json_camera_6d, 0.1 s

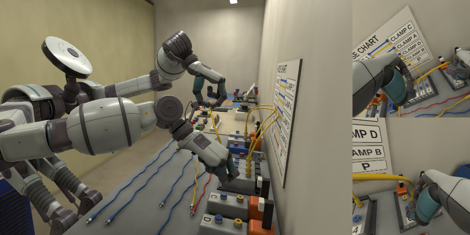R 135 178 637, 35 82 45, 59 18 -78, 0, tips 24 42 133, 27 69 136, 9 56 78. L 124 -36 779, 7 97 21, -97 1 26, 0, tips 25 -48 134, 28 -66 137, 9 -56 79. Base. Camera 433, 1 -97 -22
{"right": {"position": [0.135, 0.178, 0.637], "rotation": [0.727, -0.541, 0.423, 0.593, 0.183, -0.784], "gripper": 0.000, "thumb": [0.024, 0.042, 0.133], "index": [0.027, 0.069, 0.136], "middle": [0.009, 0.056, 0.078]}, "left": {"position": [0.124, -0.036, 0.779], "rotation": [-0.247, 0.223, -0.943, -0.967, 0.011, 0.256], "gripper": 0.000, "thumb": [0.025, -0.048, 0.134], "index": [0.028, -0.066, 0.137], "middle": [0.009, -0.056, 0.079]}, "base": [0.000, 0.000, 0.000]}

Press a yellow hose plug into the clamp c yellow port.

{"right": {"position": [0.135, 0.178, 0.637], "rotation": [0.727, -0.541, 0.423, 0.593, 0.183, -0.784], "gripper": 0.000, "thumb": [0.025, 0.047, 0.131], "index": [0.028, 0.064, 0.133], "middle": [0.009, 0.056, 0.078]}, "left": {"position": [0.124, -0.036, 0.779], "rotation": [-0.247, 0.223, -0.943, -0.967, 0.011, 0.256], "gripper": 0.000, "thumb": [0.025, -0.056, 0.130], "index": [0.029, -0.057, 0.131], "middle": [0.009, -0.055, 0.079]}, "base": [0.000, 0.000, 0.000]}
